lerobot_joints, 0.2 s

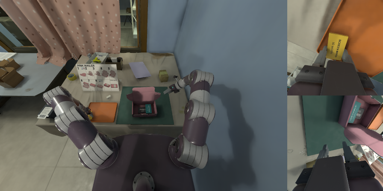R joints 17 61 7 73 44 52 107, 561 -218 910, 11 53 -84, -43 79 44, 48. L joints 46 69 8 80 0 22 -25, 373 512 778, 0 0 -100, 35 -94 0, 50. Torso joints 758. Base. Head 0 54. Camera 16 2 1624, 58 0 -81, 0 -100 0
{"right_j1.pos": 17.4, "right_j2.pos": 60.7, "right_j3.pos": 7.4, "right_j4.pos": 72.6, "right_j5.pos": 43.6, "right_j6.pos": 52.0, "right_j7.pos": 107.1, "right_grip.pos": 51, "left_j1.pos": 46.0, "left_j2.pos": 69.0, "left_j3.pos": 8.3, "left_j4.pos": 80.2, "left_j5.pos": -0.1, "left_j6.pos": 22.2, "left_j7.pos": -25.4, "left_grip.pos": 53, "t1.pos": 757.8, "forward.pos": 0.0, "left.pos": 0.0, "turn_left.pos": 0.0, "pan.pos": 0.1, "tilt.pos": 54.4}

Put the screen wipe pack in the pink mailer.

{"right_j1.pos": 17.5, "right_j2.pos": 60.7, "right_j3.pos": 7.4, "right_j4.pos": 72.7, "right_j5.pos": 43.6, "right_j6.pos": 52.0, "right_j7.pos": 107.1, "right_grip.pos": 51, "left_j1.pos": 46.1, "left_j2.pos": 63.1, "left_j3.pos": 8.3, "left_j4.pos": 84.3, "left_j5.pos": -0.1, "left_j6.pos": 24.0, "left_j7.pos": -25.5, "left_grip.pos": 45, "t1.pos": 757.9, "forward.pos": 0.0, "left.pos": -0.1, "turn_left.pos": 0.0, "pan.pos": 0.0, "tilt.pos": 54.3}
